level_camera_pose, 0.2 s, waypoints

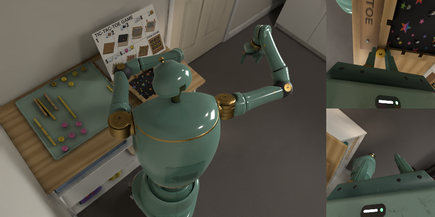R 538 1183 1056, 0 100 0, 100 0 6, 75. L 126 1330 1018, 0 100 0, -66 0 75, 25. Base. Camera 1386, 5 85 53, 100 -5 0
R635796514500600500600500506075 L532832504500600500434500575025 B500500500

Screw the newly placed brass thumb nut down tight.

L531832504500600500437500578000
